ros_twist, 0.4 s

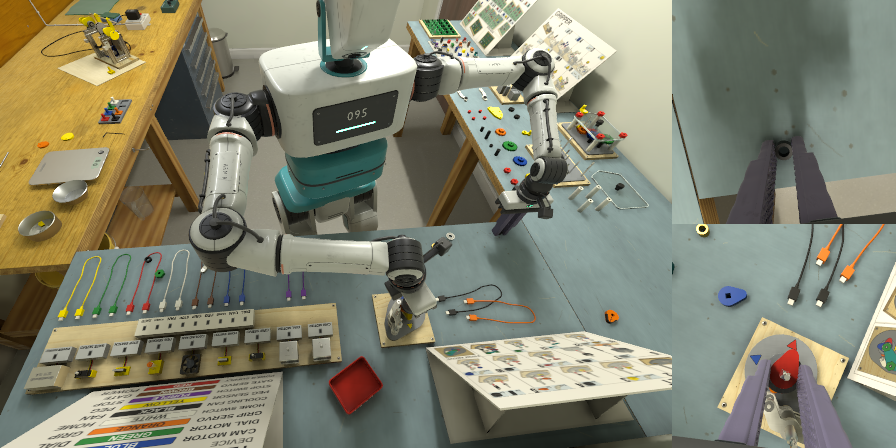R 488 7 99, 1 31 -95, 100 -1 1, 27. L 380 423 13, 0 0 -100, -31 -95 0, 17. Base. Camera 663 -285 782, -53 25 -81, 40 92 2

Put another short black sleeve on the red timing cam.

right_twist: {linear: {x: 0.001, y: -0.002, z: -0.001}, angular: {x: 0.01, y: 0.00, z: -0.02}}
right_gripper: {position: 0.042}
left_twist: {linear: {x: 0.000, y: 0.000, z: 0.000}, angular: {x: 0.00, y: 0.00, z: 0.00}}
left_gripper: {position: 0.000}
cmd_vel: {linear: {x: 0.000, y: 0.000}, angular: {z: 0.000}}
